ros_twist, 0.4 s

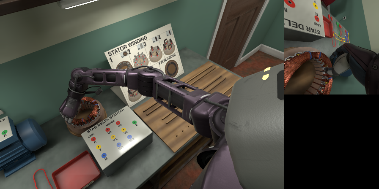R 619 -159 103, 38 3 -92, -19 98 -5, 22, tips 12 15 104, 13 63 105, 6 37 62, -8 34 54, -18 33 49. Base. Camera 161 58 674, 32 -59 -74, -90 -43 -4

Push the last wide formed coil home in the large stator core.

twist: {linear: {x: -0.006, y: 0.000, z: 0.008}, angular: {x: 0.00, y: 0.00, z: 0.00}}
gripper: {position: 0.019}
thumb: {thumb_x: 0.002, thumb_y: 0.006, thumb_z: 0.001}
index: {index_x: 0.001, index_y: -0.004, index_z: -0.002}
middle: {middle_x: -0.003, middle_y: 0.000, middle_z: 0.002}
ring: {ring_x: 0.000, ring_y: 0.000, ring_z: 0.003}
little: {little_x: 0.000, little_y: 0.000, little_z: 0.000}
cmd_vel: {linear: {x: 0.000, y: 0.000}, angular: {z: 0.000}}
